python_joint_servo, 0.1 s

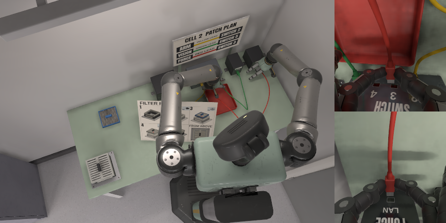R joints 83 30 -125 51 -47 15 10, 676 -366 55, 14 2 -99, -34 94 -3, 9, tips 0 -15 144, 23 86 142, 0 12 146, -23 78 145. L joints 85 -1 -124 70 -48 -3 83, 585 -40 62, 19 -9 -98, -14 98 -12, 8, tips 0 14 144, 23 -78 145, 0 -12 145, -23 -87 141. Torso joints 869. Base. Camera -96 232 1620, 33 0 -94, -8 -100 -3
right.servo_j([1.445, 0.532, -2.179, 0.884, -0.819, 0.259, 0.175])
right.gripper.move(0.009)
right.move_thumb(0.000, -0.015, 0.144)
right.move_index(0.023, 0.086, 0.142)
right.move_middle(0.000, 0.012, 0.146)
right.move_ring(-0.023, 0.078, 0.145)
left.servo_j([1.492, -0.017, -2.162, 1.224, -0.844, -0.047, 1.453])
left.gripper.move(0.008)
left.move_thumb(0.000, 0.014, 0.144)
left.move_index(0.023, -0.078, 0.145)
left.move_middle(0.000, -0.012, 0.145)
left.move_ring(-0.023, -0.087, 0.141)
torso.move(0.869)
base.move(0.000, 0.000, 0.000)

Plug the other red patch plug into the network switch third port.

right.servo_j([1.436, 0.529, -2.179, 0.876, -0.810, 0.256, 0.174])
right.gripper.move(0.000)
right.move_thumb(0.000, -0.005, 0.140)
right.move_index(0.023, 0.089, 0.140)
right.move_middle(0.000, -0.004, 0.139)
right.move_ring(-0.023, 0.076, 0.146)
left.servo_j([1.485, -0.019, -2.164, 1.221, -0.838, -0.056, 1.451])
left.gripper.move(0.000)
left.move_thumb(0.000, 0.003, 0.139)
left.move_index(0.023, -0.076, 0.146)
left.move_middle(0.000, 0.007, 0.136)
left.move_ring(-0.023, -0.087, 0.140)
